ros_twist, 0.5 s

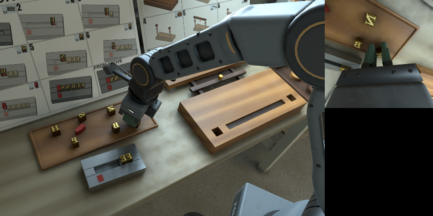R 494 -137 813, 17 -1 -99, -5 -100 0, 16. Camera 332 273 1389, 14 -63 -76, -91 -39 15

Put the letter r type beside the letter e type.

twist: {linear: {x: -0.002, y: 0.002, z: 0.065}, angular: {x: 0.00, y: 0.00, z: 0.02}}
gripper: {position: 0.012}
